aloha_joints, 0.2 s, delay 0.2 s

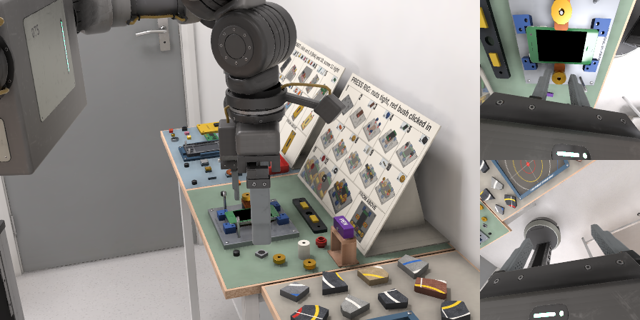R joints -38 141 31 110 -58 29 148, 487 -385 342, 0 0 -100, 0 -100 0, 110. L joints 88 33 -121 110 -60 -12 -102, 448 247 58, 0 0 -100, -100 -8 0, 34. Torso joints 823. Base. Camera 495 -1078 699, -4 92 -39, 100 2 -5
[1.536, 0.575, -2.105, 1.912, -1.052, -0.202, -1.772, 0.31, -0.664, 2.459, 0.537, 1.914, -1.011, 0.503, 2.588, 1.00, 0.823, 0.000, 0.000, 0.000]

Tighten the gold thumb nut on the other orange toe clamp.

[1.488, 0.601, -2.017, 1.909, -1.119, -0.220, -0.875, 0.31, -0.664, 2.459, 0.537, 1.913, -1.011, 0.504, 2.587, 1.00, 0.823, 0.000, 0.000, 0.000]
